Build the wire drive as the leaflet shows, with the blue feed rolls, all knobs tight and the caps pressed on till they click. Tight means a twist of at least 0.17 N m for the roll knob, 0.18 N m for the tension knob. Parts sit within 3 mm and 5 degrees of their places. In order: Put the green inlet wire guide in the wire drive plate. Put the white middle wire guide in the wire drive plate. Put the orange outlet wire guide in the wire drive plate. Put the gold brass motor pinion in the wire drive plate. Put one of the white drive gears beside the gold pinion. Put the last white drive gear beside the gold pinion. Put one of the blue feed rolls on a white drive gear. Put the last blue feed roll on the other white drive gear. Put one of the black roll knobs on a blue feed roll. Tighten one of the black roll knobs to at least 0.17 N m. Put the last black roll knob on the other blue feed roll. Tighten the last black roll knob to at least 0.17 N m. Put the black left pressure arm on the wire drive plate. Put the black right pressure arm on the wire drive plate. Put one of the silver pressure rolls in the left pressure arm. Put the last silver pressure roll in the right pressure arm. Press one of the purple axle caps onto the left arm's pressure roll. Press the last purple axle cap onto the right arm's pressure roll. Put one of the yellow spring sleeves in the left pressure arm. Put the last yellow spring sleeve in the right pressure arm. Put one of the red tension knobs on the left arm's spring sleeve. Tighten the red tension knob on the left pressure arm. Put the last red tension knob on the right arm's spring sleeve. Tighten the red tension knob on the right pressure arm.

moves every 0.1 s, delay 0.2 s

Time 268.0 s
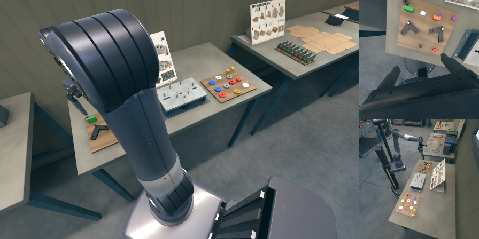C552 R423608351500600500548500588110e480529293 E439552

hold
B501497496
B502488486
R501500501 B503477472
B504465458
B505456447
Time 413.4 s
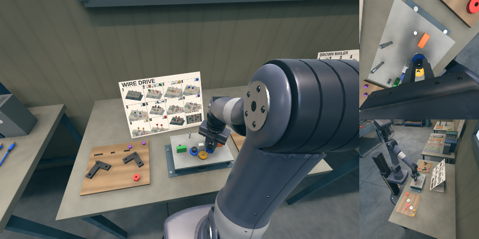C546 R533644350500600500572500431022e532529287 E490546

R500500500500556500500
R500500500500556500500
R500500500500556500500
R500500500500555500500
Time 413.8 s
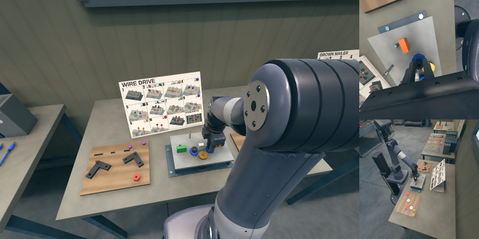C546 R533644350500600500496500400022e532529287 E490546

R500500500500551500500
R500500500500532500500
R500500499500512500500
hold
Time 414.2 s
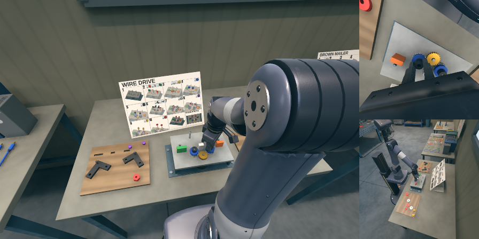C546 R533644350500600500434500425022e532529287 E490546

hold
R500500499500500500514
R500500499500500500507
hold
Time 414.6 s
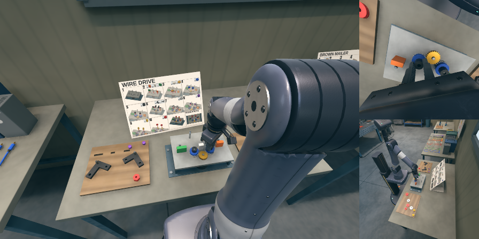C546 R533644350500600500432500427026e532529287 E490546

hold
R501499500500496500500
R501499500500477500500
R501500500500456500500
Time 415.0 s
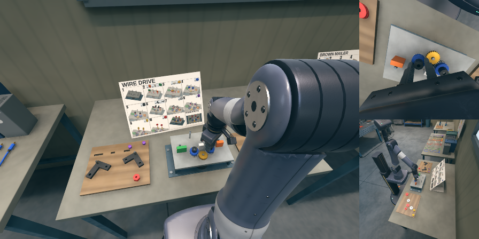C546 R533644350500600500434500425029e532529287 E490546

R500500500500446500500
R500500500500444500500
R500499500500445500500
R501500500500444500500
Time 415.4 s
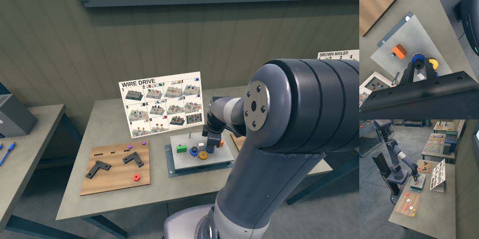C546 R533644350500600500501500400029e532529287 E490546

R501500500500444500500
R500500500500445500500
R500500500500445500500
R500500500500444500500
